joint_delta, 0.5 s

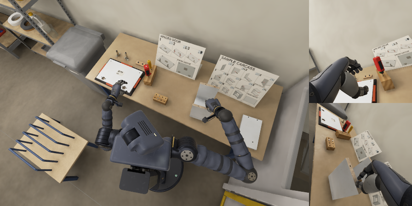R joints 133 111 -117 138 84 -66 3, 376 -354 267, 13 -2 -99, 89 44 11, 0, tips 16 38 124, 16 57 126, 7 43 68, -10 42 60, -21 41 54. L joints -5 20 16 137 38 -56 9, 497 260 241, 61 -31 -73, -78 -4 -63, 50, tips 15 -14 124, 21 -79 125, 4 -79 126, -13 -79 122, -28 -81 109. Torso joints 722. Base. Camera -47 -170 1282, 38 16 -91, 15 -98 -11

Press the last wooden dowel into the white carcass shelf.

R499500499499499501499515t500488500i499512499m500501503r500500502l500500502 L500500500500500500500501t500501500i500500500m500500500r500501500l500500500 B500500500
